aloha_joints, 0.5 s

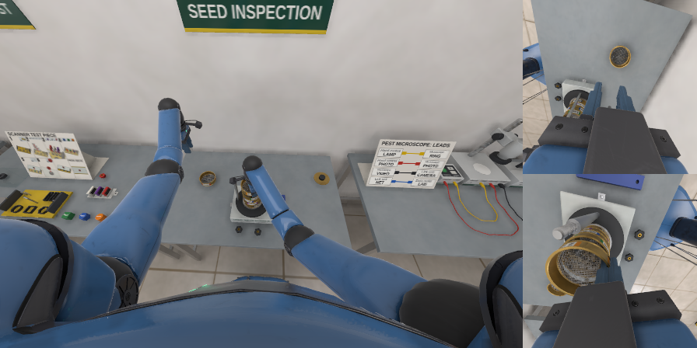R joints -32 28 73 0 -102 100, 523 65 1001, 0 0 -100, -93 -38 0, 5. L joints 17 56 44 0 -100 75, 692 404 1123, 0 0 -100, 100 4 0, 30. Torso joints 834. Base. Camera 103 5 1750, 58 4 -81, 6 -100 0
[0.297, 0.978, 0.773, -0.001, -1.753, 1.313, 0.32, -0.566, 0.497, 1.277, 0.000, -1.773, 1.751, 0.05, 0.834, 0.000, 0.000, 0.000]

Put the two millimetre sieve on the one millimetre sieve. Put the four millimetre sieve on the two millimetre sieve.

[0.297, 0.978, 0.774, -0.001, -1.753, 1.313, 0.32, -0.561, 0.504, 1.229, 0.000, -1.731, 1.746, 0.00, 0.834, 0.000, 0.000, 0.000]
